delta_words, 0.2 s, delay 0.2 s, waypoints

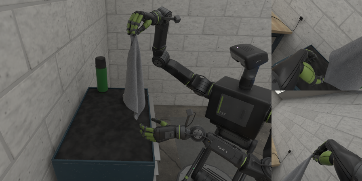R -4 163 770, -52 67 -53, -48 -74 -47, 0, tips 17 46 124, 23 56 127, 6 43 123, -12 46 122, -28 49 109. L 67 547 657, -63 16 76, 77 0 64, 60, tips 15 -9 124, 21 -84 125, 4 -84 125, -13 -84 122, -27 -87 109. Camera 673, 1 49 87, 100 -2 0

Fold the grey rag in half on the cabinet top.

R right 0 tipaway 0 open 1t502534481i496475489m498494497r500500500l500500500 L right 0 close 1t500500500i500500500m500500500r500500500l500501500
